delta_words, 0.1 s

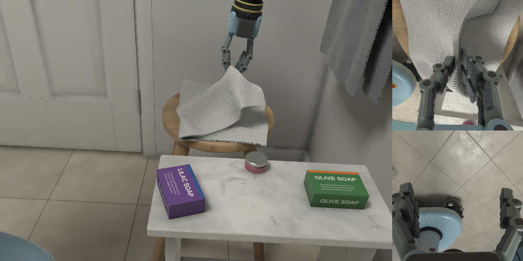R -260 315 -217, 0 100 0, -73 0 -68, 104. L 102 388 846, -13 99 0, 99 13 -5, 8. Camera 955, 2 56 83, 100 -4 0

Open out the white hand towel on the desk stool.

R right 0 L left 29 down 4 away 2 ccw 1 tipleft 3 close 3
